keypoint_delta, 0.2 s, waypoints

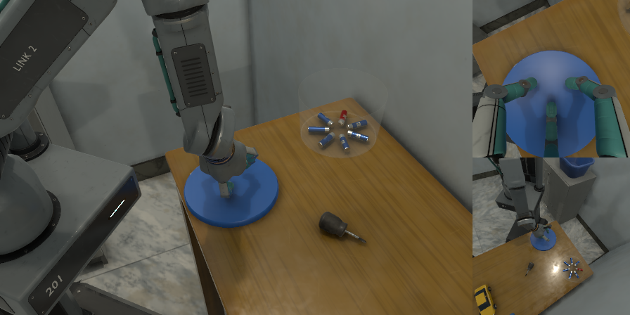R -62 663 675, 6 87 50, 81 25 -54, 48, tips 0 -34 147, 29 17 146, -25 15 145. Camera 703, -5 68 73, 100 7 0

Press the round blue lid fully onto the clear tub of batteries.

R480501458496499502504502497t500500500i500500500m493504502
